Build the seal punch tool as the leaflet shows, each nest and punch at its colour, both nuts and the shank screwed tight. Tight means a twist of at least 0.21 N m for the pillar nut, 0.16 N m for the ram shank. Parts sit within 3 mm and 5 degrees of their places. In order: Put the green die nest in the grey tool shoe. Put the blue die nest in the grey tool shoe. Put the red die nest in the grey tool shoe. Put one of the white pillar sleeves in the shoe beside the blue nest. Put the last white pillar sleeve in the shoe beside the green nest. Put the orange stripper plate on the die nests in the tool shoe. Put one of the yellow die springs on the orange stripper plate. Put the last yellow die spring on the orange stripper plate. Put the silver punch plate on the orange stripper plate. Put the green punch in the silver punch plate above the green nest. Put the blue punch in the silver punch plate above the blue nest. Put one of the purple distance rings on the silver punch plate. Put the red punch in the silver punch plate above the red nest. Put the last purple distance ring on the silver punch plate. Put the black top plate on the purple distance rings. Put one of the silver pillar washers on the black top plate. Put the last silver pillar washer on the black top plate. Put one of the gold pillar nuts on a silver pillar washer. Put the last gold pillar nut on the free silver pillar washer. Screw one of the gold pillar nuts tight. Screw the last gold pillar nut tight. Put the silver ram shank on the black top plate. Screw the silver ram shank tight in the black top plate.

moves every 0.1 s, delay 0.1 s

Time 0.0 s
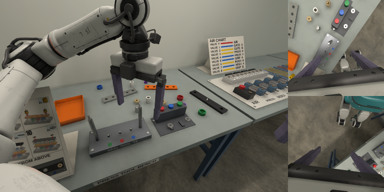C536 R578551275500600500413500549128e616518220 L491568321500600500587500451128e422529325 E530536

hold
R500498500 L500498500
R500491500e500491500 L500491500e500491500
R500483500e500483500 L500483500e500483500
R500477500e500478500 L500477500e500478500
R500474500e499477501 L500474500e501477500
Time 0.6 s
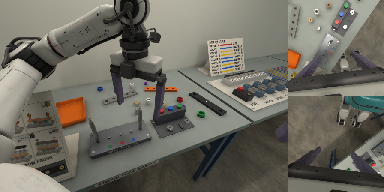C536 R578551275500600500413500549128e616519220 L491567321500600500587500451128e422530325 E530536

R500476500e499478500 L500477500e501478500
R500481500e500481500 L500481500e500481500
R500481500e500481500 L500481500e500481500
R500482500e500481500 L500481500e500481500
R500482500e500482500 L500482500e500481500
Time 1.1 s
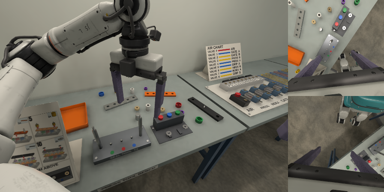C536 R578549275500600500413500549128e616518220 L491566321500600500587500451128e422529325 E530536

R500486500e501484499 L500486500e499483500
R500493500e502489499 L500493500e498489500
hold
L500500500
hold
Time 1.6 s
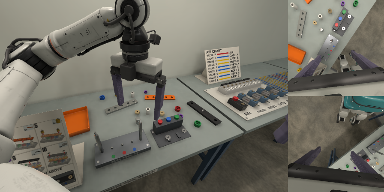C536 R578552275500600500413500549128e616518220 L491568321500600500587500451128e422529325 E530536

hold
hold
B503500505
B508500516
B515500530
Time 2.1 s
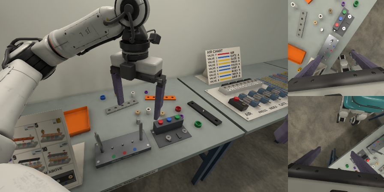C536 R578552275500600500413500549128e616518219 L491568321500600500587500451128e422529326 E530536

B522501543
R499500502 L499501501 B528502553
R499500502 B532502561
L499500501 B534502568
B536502573
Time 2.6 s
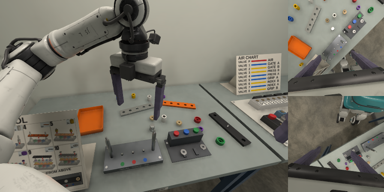C536 R578552276500600500413500549128e615518215 L491568321500600500587500451128e423529325 E530536

B537502574
B537503572
B535503569
B532502563
B528501554
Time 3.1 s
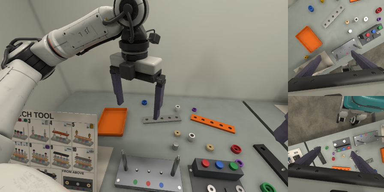C536 R578552275500600500413500549128e615518215 L491568321500600500587500451128e423529325 E530536

B522501544
B516501532
L500500499 B509500519
hold
R501500498
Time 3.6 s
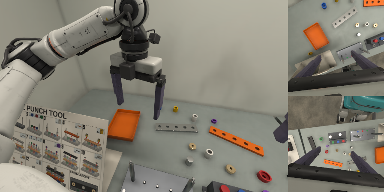C536 R578552275500600500413500549128e616518219 L491568321500600500587500451128e422529325 E530536

L501499499
R500500500
hold
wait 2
E496504
E478524
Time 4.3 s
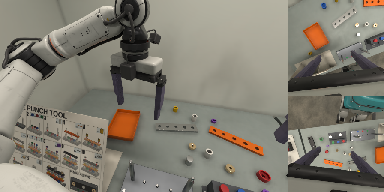C536 R578552275500600500413500549128e616518220 L491568321500600500587500451128e422529325 E530536

E451553
E426580
E416590
E426578
E453550
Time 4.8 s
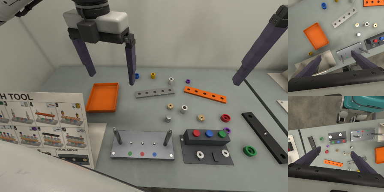C552 R562545298500600500403500524128e614512254 L467561319500600500597500476128e398522305 E514552

hold
hold
hold
hold
hold
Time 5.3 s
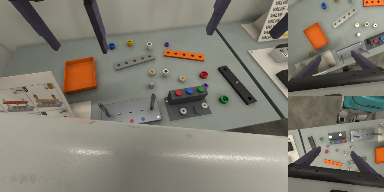C562 R550542310500600500400500508128e608508276 L452558316500600500600500492128e387519291 E505562

hold
R503496500 L496504505e497498497
R507496500e504495494 L491510511e492495492
R515513500497500500500e512496486 L483516519500499500500e489495489
R522534499495500500460e518501480 L477522525500498500500e488503490
R525545499495500501460e520505479 L474526530e489511491
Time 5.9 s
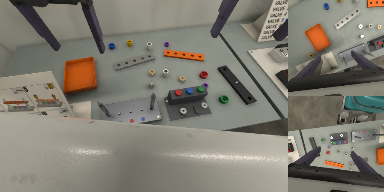C562 R555546310500600497400500508128e611507273 L447564322500600500600500493128e385518288 E505562

R525546499495500501460e518513483 L473527531501499500500
R525546499495500500500e516520488 L473527530501498500500
R525547499495500500500e513522491 L475525528
R524547499496500500460e512521490 L481519521
R524546499496500500472e510520491 L488512513
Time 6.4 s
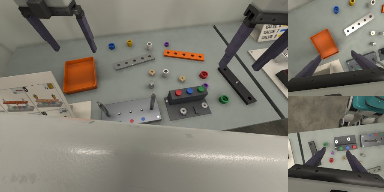C562 R569571310499599487400500508078e620515264 L433578338501600500600499496128e381524285 E505562

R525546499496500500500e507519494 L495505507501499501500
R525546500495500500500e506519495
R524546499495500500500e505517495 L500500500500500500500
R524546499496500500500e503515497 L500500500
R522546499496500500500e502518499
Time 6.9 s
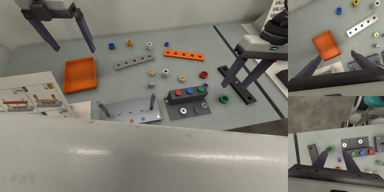C562 R582597309498598478400500508059e624525261 L430580340500600500600500496128e381525285 E505562

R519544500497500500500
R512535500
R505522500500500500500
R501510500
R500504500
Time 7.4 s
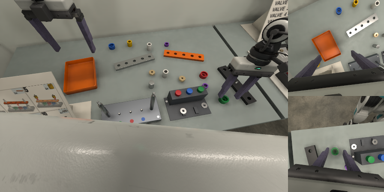C562 R590616309498596474400500508059e624534261 L430580340500600500600500496128e381525285 E505562

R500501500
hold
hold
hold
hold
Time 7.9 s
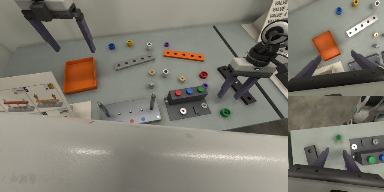C562 R590617309498597474400500508059e624534261 L430580340500600500600500496128e381525285 E505562

hold
R500493499
R499486494500501500500
R496485479500504500500
R493490464500507500500
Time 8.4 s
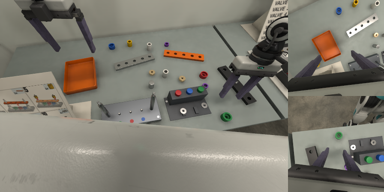C562 R589613307497597474400500510059e625533260 L430580340500600500600500496128e381525285 E505562

R491498457500508500500
R491506458500508500500
R494512472499505500500
R498514488
R499510497
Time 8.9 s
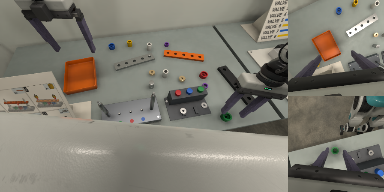C562 R585614288495597475402500521059e631533245 L430580340500600500600500496128e381525285 E505562

R500504499
hold
hold
hold
R502504501
R504509501
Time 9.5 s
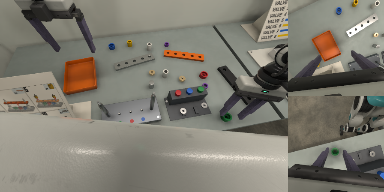C562 R585616288495597475402500521059e631534245 L430580340500600500600500496128e381525285 E505562

R503513500
R501515500
R500512500
R500508500
R500504500
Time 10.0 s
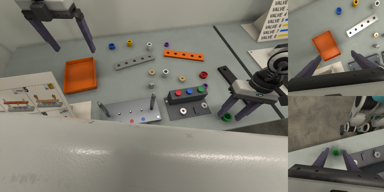C562 R586623288495597474402500521059e631536246 L430580340500600500600500496128e381525285 E505562

hold
R500500500
R500500500500500501467
hold
hold
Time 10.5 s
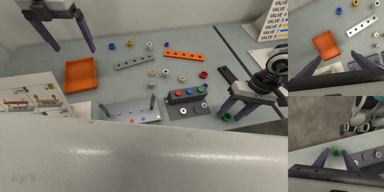C562 R586624288494597475402500521059e631536246 L430580340500600500600500496128e381525285 E505562

hold
hold
hold
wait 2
R500491500 L501494503
R499481500 L502489507500499500500
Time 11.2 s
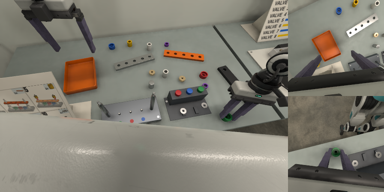C562 R586623288494597474402500521037e631536246 L430580340500600500600500496128e381525285 E505562

R494469499500501499500 L504493512499495500500
R485462497500502500500 L505502515498490500460
R470473494500504500500e499492508 L504505512497486500460
R456489490499507500500e495495519 L502504508497483500460
R449497489499508500500e491499525 L501504506497482500500
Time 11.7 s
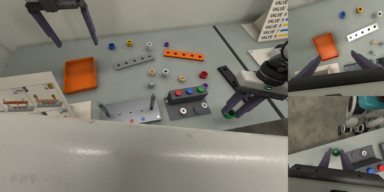C562 R577608286494597476403500526037e631532246 L432578346501600496599500513128e386524290 E505562

R448499489500509501500e489500528 L502504506497483499500
R448500489500509501500e486500530 L503505507497483499460
R448500489500509501500e483501533 L504506508497482499472
R448501489500508501500e479502534 L504507510497482498500
R447501489500508501500e475501537 L504508512497482498500
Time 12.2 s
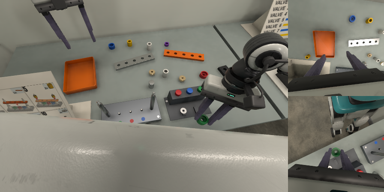C562 R548608279490597477409501541037e623531262 L434581350504599491589500546088e390525294 E505562

R447500489500508501500 L504508512498482498500
R448500490500508501500 L505509512498483498500
R448500490500509501500 L505508513498483498500
R447500491500509501500 L506508514498482497500
R447500499500508501500 L505509513498482497500
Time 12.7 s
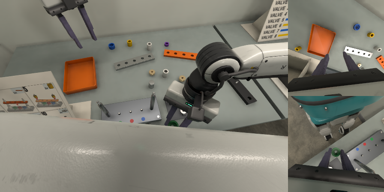C562 R520608273487597478416501555037e605533283 L436586357512599488568500573060e395527297 E505562

R448499507500508501500e455501526 L504509513498483497500
R450500514500509501500e456499521 L505508514499483497500
R451500520500509501500 L506509514499482497500
R451499523501508501500 L505509514499482497500
R452500523501508501500 L504508514499483497500
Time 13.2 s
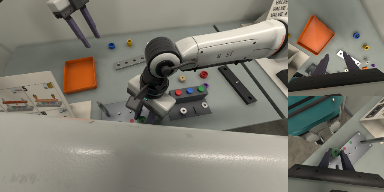C562 R492608279484597480426502567037e580534296 L439590365522597490540500592060e400530300 E505562

R453501523501509501500 L505508514499483497500
R456503521501509501500 L505509514499482497500
R470507515501506501500 L505508515500482496500
R486510509 L505508515501482496500
R495507505 L505509514500482497500
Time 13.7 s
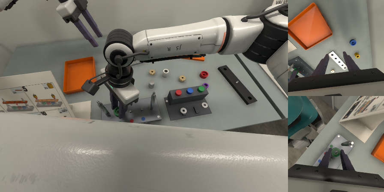C562 R471610288481597483435501576037e559536300 L442595373530595498507500600060e403533302 E505562

R498503502 L505508515500483497500
L505508515501483496500
R500501500 L504509515501482496500
L503508515501482497500
L504508516502482497500
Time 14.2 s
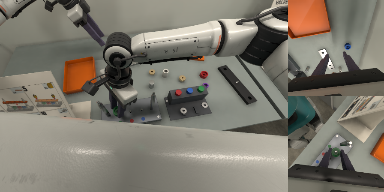C562 R470611289481597483435500576037e558537300 L444600381535593509473501596060e403536302 E505562

L504508515502482497500
L503508514502482497500
L502506513502483497500
L502506511503483497500e491500495
L502506510503482497500
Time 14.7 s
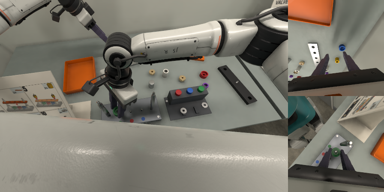C562 R470611289481597483435500576037e558537300 L446604389535590524442500582060e401539301 E505562

L501505510503482497500
L501505509502482497500
L501505509502483497500
L502511513502487498500
L503517517502491499500
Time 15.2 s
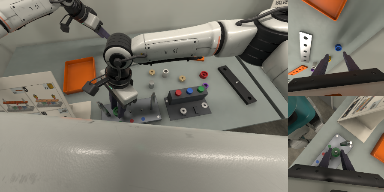C562 R470612289481597483435500576037e558537300 L446607394529587539419501559060e398539299 E505562

L503519515501495500500
L502518508
L501511503
hold
hold
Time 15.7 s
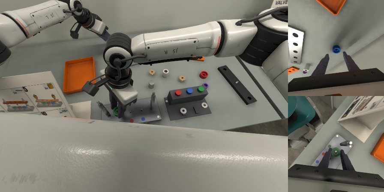C562 R470612289481597483435500576037e558537300 L448615399527587542415500553060e404544301 E505562

hold
hold
R500504500
R500508501
R499509501
R499508500
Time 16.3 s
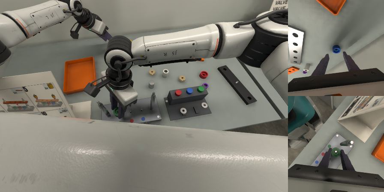C562 R470614289481597483435500576037e557538300 L448615399527587542416500554060e404544301 E505562

R500507500
R500506500
R500504500
hold
hold
